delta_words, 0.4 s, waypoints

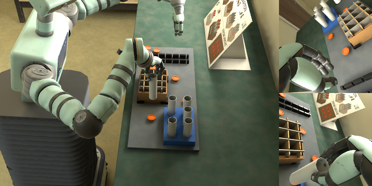R 36 935 1091, 0 100 -1, 76 0 65, 24, tips 14 21 105, 18 60 106, 4 56 106. L 152 971 1437, 0 100 0, -20 0 98, 12, tips 12 -27 104, 20 -52 105, 5 -52 105. Base. Camera 1146, -1 68 73, 100 2 0

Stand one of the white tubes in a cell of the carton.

R left 15 up 8 away 93 tipaway 1 ccw 1 close 15t500508499i500498500m500495498 L right 0 tipaway 0 open 1t500500500i500499500m500500501 B500499499
